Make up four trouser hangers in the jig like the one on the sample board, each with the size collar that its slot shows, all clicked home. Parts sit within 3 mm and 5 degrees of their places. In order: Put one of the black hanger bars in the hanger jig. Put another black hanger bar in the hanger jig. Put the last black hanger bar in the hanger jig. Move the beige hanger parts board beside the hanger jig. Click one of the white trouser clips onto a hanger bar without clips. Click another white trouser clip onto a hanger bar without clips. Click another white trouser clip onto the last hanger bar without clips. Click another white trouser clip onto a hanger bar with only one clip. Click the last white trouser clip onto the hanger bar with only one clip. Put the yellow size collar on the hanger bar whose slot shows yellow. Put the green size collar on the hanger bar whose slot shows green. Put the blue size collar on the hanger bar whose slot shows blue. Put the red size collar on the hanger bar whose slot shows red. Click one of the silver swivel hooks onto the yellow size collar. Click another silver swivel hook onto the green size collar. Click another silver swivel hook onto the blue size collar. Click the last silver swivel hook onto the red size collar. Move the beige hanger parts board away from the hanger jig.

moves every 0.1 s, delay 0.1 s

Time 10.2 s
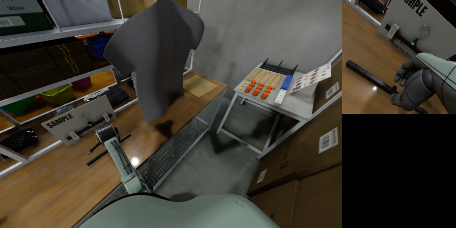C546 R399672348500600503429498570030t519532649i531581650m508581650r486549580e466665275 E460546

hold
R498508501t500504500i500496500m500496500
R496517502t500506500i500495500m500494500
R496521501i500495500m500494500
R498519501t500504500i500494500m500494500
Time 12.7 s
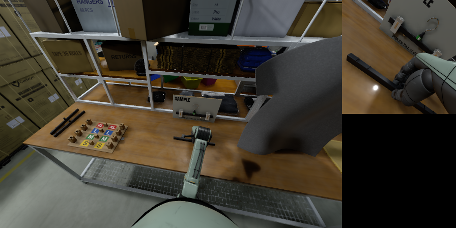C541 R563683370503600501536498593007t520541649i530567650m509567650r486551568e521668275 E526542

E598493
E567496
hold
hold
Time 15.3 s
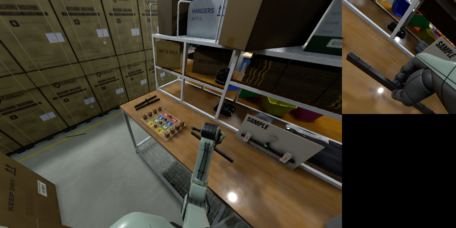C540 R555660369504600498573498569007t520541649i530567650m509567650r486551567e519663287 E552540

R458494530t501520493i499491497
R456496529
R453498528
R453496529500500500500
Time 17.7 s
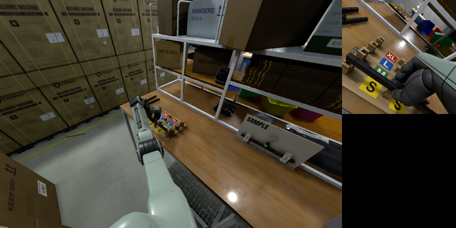C540 R464667430505600497573498569007t520542649i531567650m509567651r486551567e475618326 E552540

R501499499499500498500
R502500499498500497500
R501504499498500498500t502520493m498489495
R500508500
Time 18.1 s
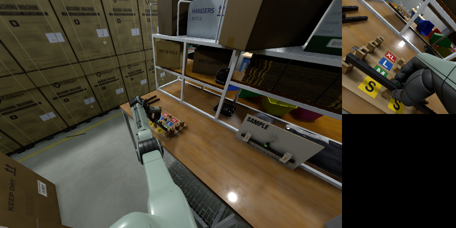C540 R465667430508600495573497569007t520542649i531567650m509567651r486551567e474616326 E552540

R499508501
R499505501
R500507500502500502500
R501509498504500504500
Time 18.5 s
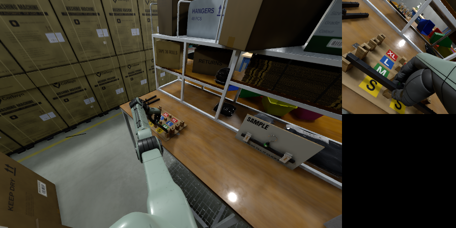C540 R465670430508600495573498569007t519542649i531567650m508567651r486551567e475617326 E552540

R500507498
R500502499501500501500
hold
hold
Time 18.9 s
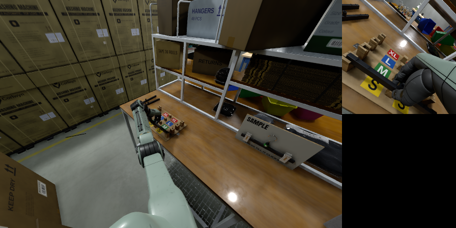C540 R465672429505600499573498569007t519542649i531567650m508567651r486551567e476622324 E552540

Rt502515495i498493497m500492496
R501498499t501505499i499498499m500497499
Rt500499500i500501500m499500500
R500499500m499501500
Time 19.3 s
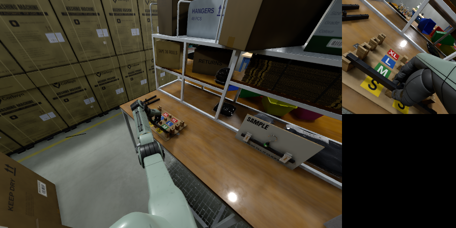C540 R465672429505600498573498569008t520541649i531568650m508568651r486551567e476622324 E552540

Ri500501500
Rt500500499i500501500m500501500
Rt500498500i500503500m500503500
R500493500t500494500i500507500m500509499r500499504
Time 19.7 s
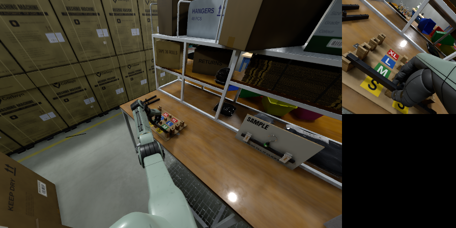C540 R465672429505600498573498569011t519539649i531570650m507570651r486551567e476622324 E552540

R500482501t500491500i500510500m501510499r500499506
R509476499i500509500m501509499r500499506
R524476494t500497500m501504500r500499507
R538482489r500499506
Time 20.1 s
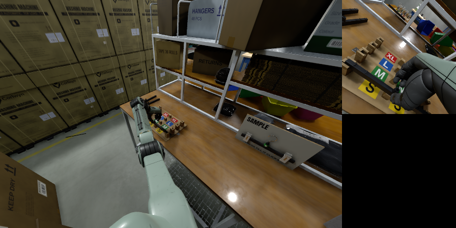C540 R468664429505600499573498569030t519531649i531580650m508580650r486550573e478623324 E552540

R547490487499501500500r500499505
R552495485
R552495484499502499500
R551494483500503499500
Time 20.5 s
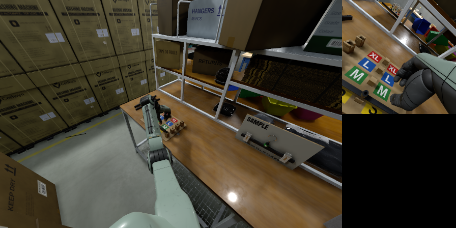C540 R488659423504600498573498568031t519531649i531581650m509581650r487549579e489634320 E552540

R550494481500503500500
R550495479499503500500
R550496478499503500500
R549497478499504500500
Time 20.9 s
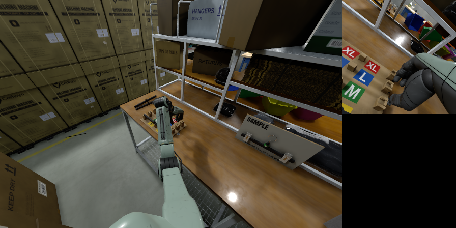C540 R511657414504600499576498565031t519531649i531581650m509581650r487549579e500642315 E552540

R547499478499504499500
R547500477499504499500
R548500474499504500500
R548500472500504500500
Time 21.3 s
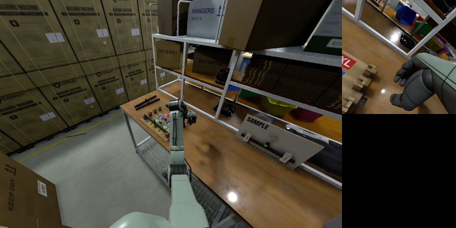C540 R532656404504600498580498560031t519531649i531581650m509581650r487549579e510648309 E552540

R546499471500504500500
R544499469499504500500
R543501468499504499500
R543501467500504499500
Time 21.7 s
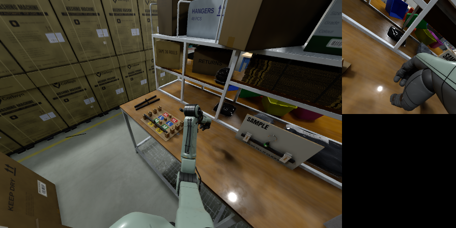C540 R552656390503600498583498555031t519531649i531581650m509581650r487549579e519653302 E552540

R542500466500504500500
R540500465499504500500
R539499463499504500500
R538500462499504500500
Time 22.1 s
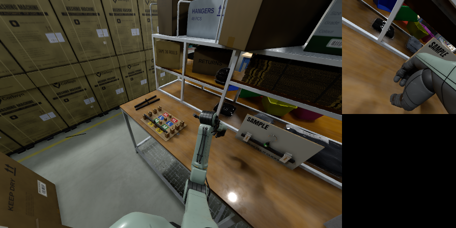C540 R571656374503600498587498550031t519531649i531581650m509581650r487549579e527657294 E552540

R537502461499505500500
R537503459499504500500
R538501458500504499500
R537499457500504500500
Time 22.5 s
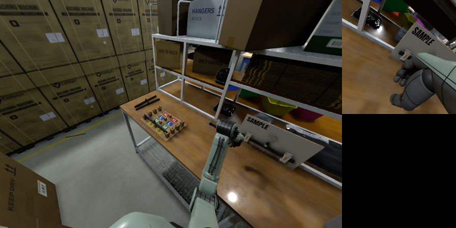C540 R588657356503600498589498545031t519531649i531581650m509581650r487549579e534661285 E552540

R535498457499504500500
R532499457499504500500
R530501458500504500500
R528502457500504499500
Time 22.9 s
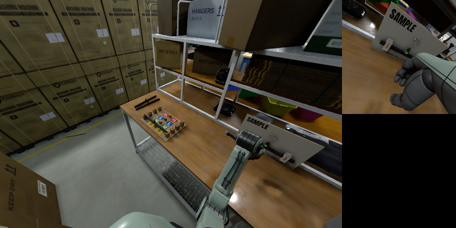C540 R603656337502600498592499539031t519531649i531581650m509581650r487549579e540663276 E552540

R527502455499504499500
R527501454499504500500
R526502454499504500500
R524501454500504500500
